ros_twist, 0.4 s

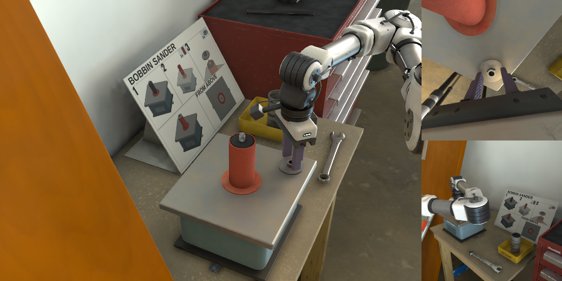R 511 9 175, 0 0 -100, 71 -70 0, 39. Base. Camera 250 823 877, 40 -69 -61, -88 -48 -3

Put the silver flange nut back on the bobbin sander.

twist: {linear: {x: 0.000, y: 0.000, z: -0.014}, angular: {x: 0.00, y: 0.00, z: 0.00}}
gripper: {position: 0.000}
cmd_vel: {linear: {x: 0.000, y: 0.000}, angular: {z: 0.000}}
